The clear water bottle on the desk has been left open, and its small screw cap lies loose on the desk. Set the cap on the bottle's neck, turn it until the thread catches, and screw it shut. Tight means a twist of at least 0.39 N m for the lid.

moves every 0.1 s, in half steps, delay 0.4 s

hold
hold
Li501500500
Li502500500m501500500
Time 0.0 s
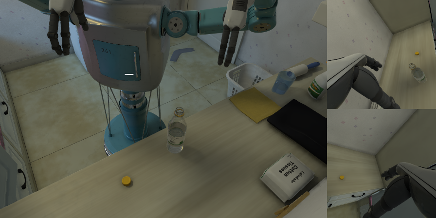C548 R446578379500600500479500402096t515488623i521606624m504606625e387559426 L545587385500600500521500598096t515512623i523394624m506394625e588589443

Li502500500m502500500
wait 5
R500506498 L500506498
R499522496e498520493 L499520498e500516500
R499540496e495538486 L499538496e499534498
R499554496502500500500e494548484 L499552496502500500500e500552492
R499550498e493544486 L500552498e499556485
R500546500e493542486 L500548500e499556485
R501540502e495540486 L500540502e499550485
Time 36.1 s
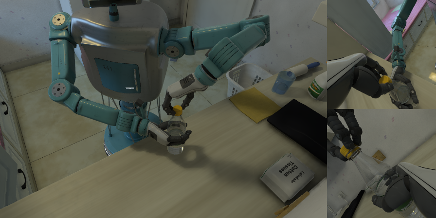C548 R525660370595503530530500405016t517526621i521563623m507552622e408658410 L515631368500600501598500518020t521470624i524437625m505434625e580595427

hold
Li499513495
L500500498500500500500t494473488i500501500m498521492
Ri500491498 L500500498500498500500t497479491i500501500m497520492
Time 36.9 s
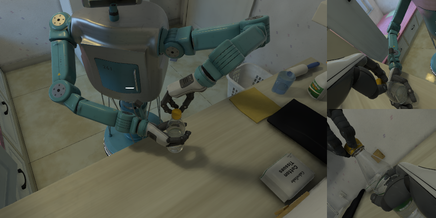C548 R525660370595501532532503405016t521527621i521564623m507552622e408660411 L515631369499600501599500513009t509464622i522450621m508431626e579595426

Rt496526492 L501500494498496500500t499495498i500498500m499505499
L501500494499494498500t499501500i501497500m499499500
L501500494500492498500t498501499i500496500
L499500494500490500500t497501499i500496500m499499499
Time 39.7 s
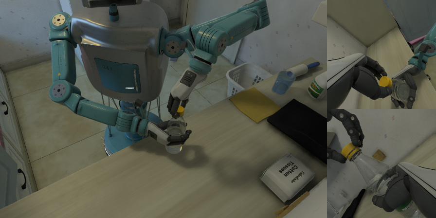C548 R525660370595502532532501405017t515526622i521564623m504552623e408660411 L516631368500600501559499580027t515475625i524434626m507433626e580588439

L502498500500518500500i497518494m499517493
L502498499500528500500
L500500498500534500500
L500500498500536500500
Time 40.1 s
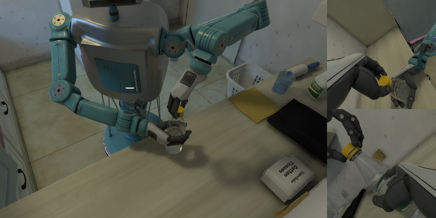C548 R525660370595502532532501405017t515526622i521564623m504552623e408660411 L516631368500600501560499580023t516472624i524434625m506434625e580588439

L500498500500536500500t499468487m501515494
Rt503527491i500491498 L500498498500536500500
L500500498500536500500t495468487
L500500500500526500500
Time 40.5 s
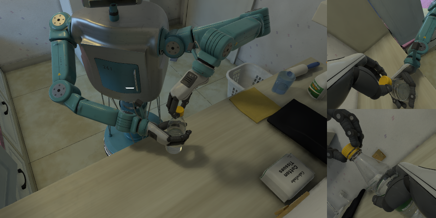C548 R525660370595502531531501405017t515526622i521564623m504552623e408660410 L516631368500600500577500564022t520471624i523434625m504435625e582594435

L500500502500514500500t491468486m501513494
hold
L500500500t489468486
hold
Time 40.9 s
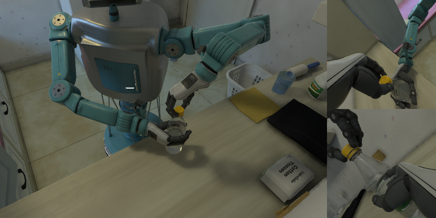C548 R525660370595502531531501405016t516526622i521563623m504552623e408659410 L517631367500600500589500545021t524471624i523434625m505437624e582596431

L500500500500504500500t488468486
L500500500500514500500
L500500498502524500500
L501500496500530500500t487468486
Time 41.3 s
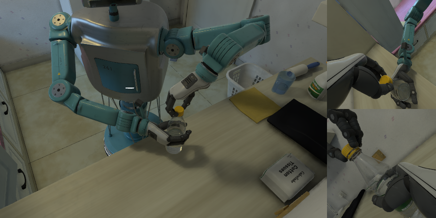C548 R525660370595502531531500405016t516526622i522563623m504552623e408659410 L517631367500600500590500544022t522471624i523433625m506436624e582596431

L501498496500530500500
L500498498500520500500
Lt485468485i499520493m500511495
hold
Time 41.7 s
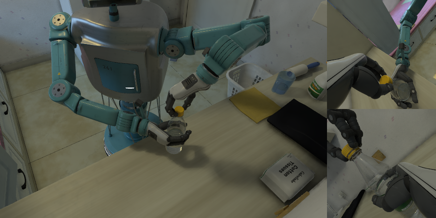C548 R525660370595502530530500405016t516526622i522563623m504552623e408659410 L517631367500600500595500532021t522471624i522433626m506437624e581596429

hold
hold
hold
L500498502
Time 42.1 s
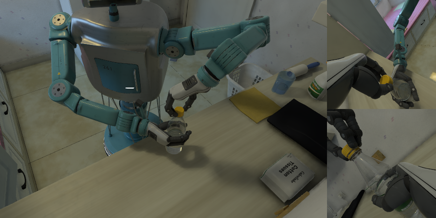C548 R525660370595502530530500405016t516526622i522563623m504552623e408658410 L517631367500600500597500525021t522471624i523433626m505437624e580596427

hold
hold
Rt501520495i500494499m500494498 L500498502500496498500t492476491i499514496m501508497
Rt500506499i500498500m500498500 L500498502500488500500t496493498i500504499m500502499
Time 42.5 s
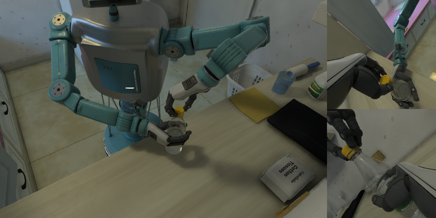C548 R525660370595502530530500405016t516526622i522563623m504552623e408658410 L517631367500600500597500526021t522471624i524433626m505437624e580596427

Rt500499500i500501500m500501500 L500498502500484500500t500501500i500499500m500499500
Ri500501500 L500498500500482500500t499501500i500499500m500499500
Rt500501499i500502500m500502499 L500498500500482498500t498501500i500498500m500498500
Rt500501500m500502500 L500498500500486500500t498501500i500498500m500498500
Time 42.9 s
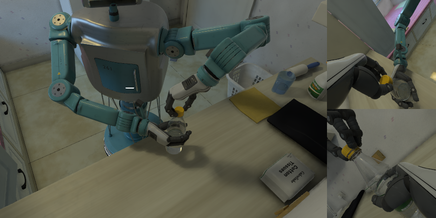C548 R525660370595502530530500405019t516524622i522564623m504553624e408658410 L517631367500600500595500531022t523472624i524433626m505437624e581596428

Rt500497501i500506501m500509501 L500496500500492500500t497506500i499494500m500493500
Rt499489501i500516501m500523501 L500494500t495512500i500490500m501488501
Rt499482501i499525501m500529501 L500486502t493518499i500486499m501483500
Rt499478501i499529499m500526501 L501476504t496517500i500484500m501482501
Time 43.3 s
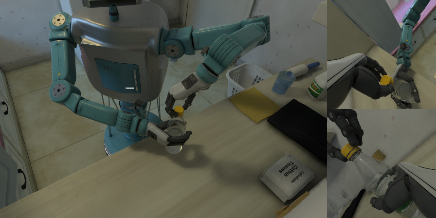C548 R525660370595502531531501405026t516520622i522567624m504555623e408660411 L517630367500600500591500542027t522475624i524430626m505435625e582596430

Rt499481501i499524499m500522501 L502468509t498511500i500490500m501488500
Rt500485499i500514499m500519500 L501464515e495482511
Rm500516500 L499460522m500498500
R498500500t500496499i500499501 L499460529m500499500
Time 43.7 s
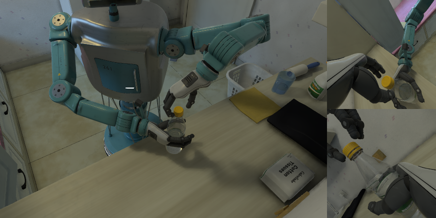C548 R525660370595502532532500405071t515503624i521593625m504584625e408660411 L517628367500600500590500543060t516491624i524415626m506417625e581595431

R497500497t500497499 L500460533
R493500494 L499462537
R491500494 L499466539t499499500
R489500495t501500500i500501500 L500472535
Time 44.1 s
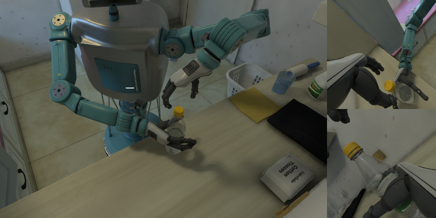C548 R525660370595502532532500405096t515488623i521606624m504605625e408660411 L517620372500600500590500543071t516496624i524411626m506411626e581592434

R489500495t500501500 L500480527
R489500493 L499486520
R489500493t500501500
R489500493
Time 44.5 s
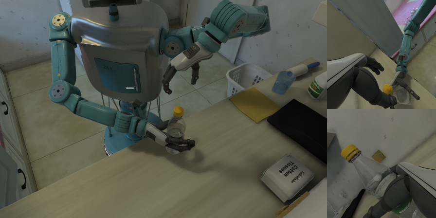C548 R523660369595502532532500405096t515486623i521606624m504606625e407661411 L517612379500600500590500543070t515496624i524411626m506411625e582592437

R493500496 L500500500
hold
hold
hold
